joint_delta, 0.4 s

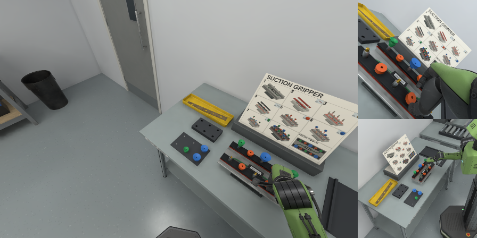R joints -15 32 131 -83 39, 394 -317 989, 3 -14 -99, 91 -40 8, 26, tips 15 18 124, 15 75 125, 6 43 74, -10 40 66. Torso joints 844. Base. Camera 127 13 1598, 66 11 -74, 17 -99 0

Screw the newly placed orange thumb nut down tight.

R465509494595362495t500503499i501496499m500500500r500500500
